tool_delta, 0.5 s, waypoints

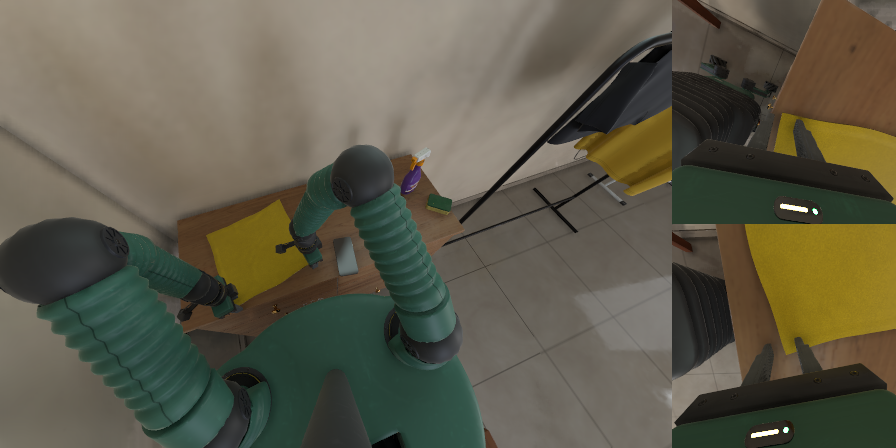R -90 805 282, 0 100 0, -52 0 85, 38. L -338 804 129, 0 100 0, -53 0 85, 35. Base. Head -20 62. Camera 826, 0 88 48, 100 0 0

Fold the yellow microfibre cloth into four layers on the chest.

R500500503 L500500504 B500500500
